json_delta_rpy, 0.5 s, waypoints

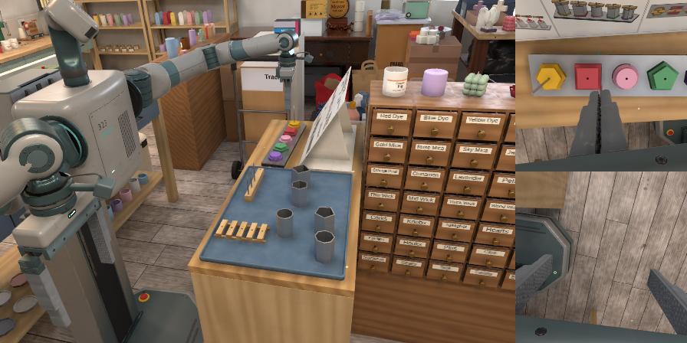R 306 -470 239, 0 0 -100, 0 -100 0, 128. L 523 610 150, 0 -1 -100, 1 -100 1, 2. Camera 703 -872 715, -18 85 -50, 98 18 -6

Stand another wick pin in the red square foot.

{"right": {"position": {"x": 0.1, "y": 0.0, "z": 0.0}, "rotation": {"roll": -0.1, "pitch": 0.0, "yaw": 0.1}}, "left": {"position": {"x": 5.6, "y": 25.6, "z": -3.9}, "rotation": {"roll": 0.7, "pitch": -0.2, "yaw": 0.0}, "grip": 0.00}}
